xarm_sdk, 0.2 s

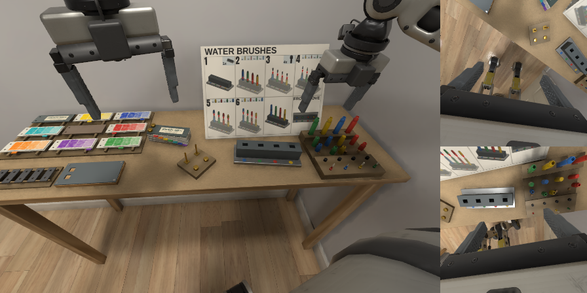R 357 -425 207, 9 0 -100, -30 -95 -3, 110. L 403 -16 292, 0 0 -100, 0 -100 0, 110. Camera 114 -33 446, 65 -29 -71, -41 -91 0
right.set_servo_cartesian([356.6, -424.6, 206.6, -178.2, -4.9, -17.3])
right.set_gripper_position(850)
left.set_servo_cartesian([403.1, -15.6, 292.5, 180.0, 0.0, 0.0])
left.set_gripper_position(850)

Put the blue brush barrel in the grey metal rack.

right.set_servo_cartesian([347.2, -427.8, 208.6, -179.3, -1.3, -19.3])
left.set_servo_cartesian([403.0, -15.6, 292.2, 180.0, 0.0, 0.1])
